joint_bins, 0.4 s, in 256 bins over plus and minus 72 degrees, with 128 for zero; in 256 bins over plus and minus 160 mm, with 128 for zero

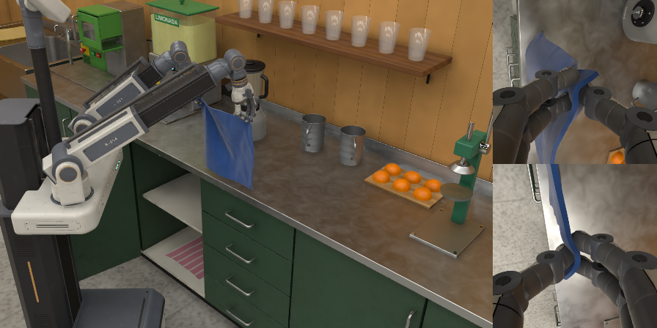R joints -18 117 263 4 -103 -25, 681 49 1233, 20 13 -97, 69 69 23, 0, tips 0 -7 146, 12 4 148, -12 4 147. L joints -3 128 55 -21 -112 -140, 487 234 1233, 25 33 -91, 61 68 41, 0, tips 0 6 146, 12 -4 147, -12 -5 147. Torso joints 655. Camera 628 -1809 2073, 2 87 -49, 100 -2 1

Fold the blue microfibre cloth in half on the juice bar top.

136 129 114 127 120 120 0 128 128 128 128 128 128 128 128 128 127 133 107 152 127 135 0 128 128 128 128 128 128 128 128 128 128
